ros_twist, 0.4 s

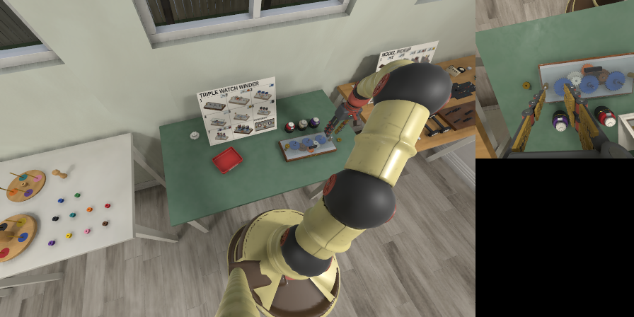R 563 -374 122, 0 0 -100, -6 100 0, 42. Base. Camera 43 180 887, 47 -4 -88, -9 -100 0

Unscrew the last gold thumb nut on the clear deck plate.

twist: {linear: {x: -0.012, y: 0.069, z: 0.000}, angular: {x: -0.02, y: 0.00, z: -0.72}}
gripper: {position: 0.042}
cmd_vel: {linear: {x: 0.000, y: 0.000}, angular: {z: 0.000}}
